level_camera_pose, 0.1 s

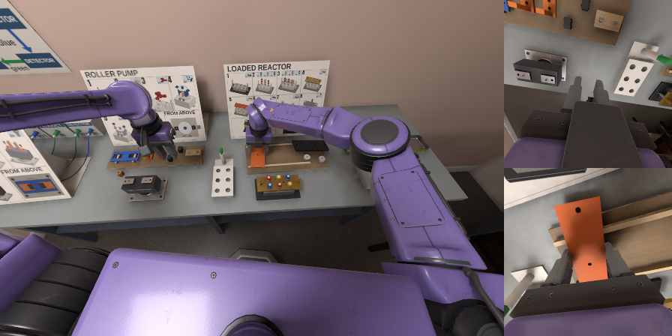R 25 588 444, 0 100 0, 100 0 -1, 57. L -274 459 332, 0 100 0, 100 0 7, 25. Base. Head 5 59. Camera 620, 0 85 52, 100 0 0
R506647361500600500600500499057 L432615333500600500600500507025 B500500500 E500500

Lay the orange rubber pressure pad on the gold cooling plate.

R506640361500600500600500499051
